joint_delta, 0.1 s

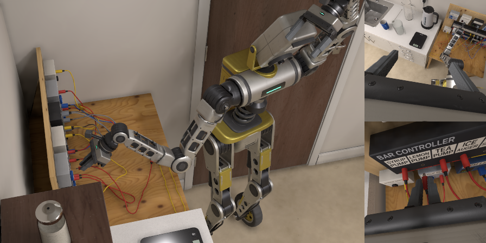R joints 3 30 108 105 -10 -87 -7, -82 -734 158, -21 -67 -71, -96 29 0, 12. L joints 155 1 -85 37 -22 93 -25, 273 -103 735, 4 -75 -67, -99 6 -12, 110. Torso joints 473. Base. Camera 1101 -1117 1646, -57 40 -71, 54 84 5

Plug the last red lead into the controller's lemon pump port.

R496511503481499507501488 L500499500500500500500500 B500500500
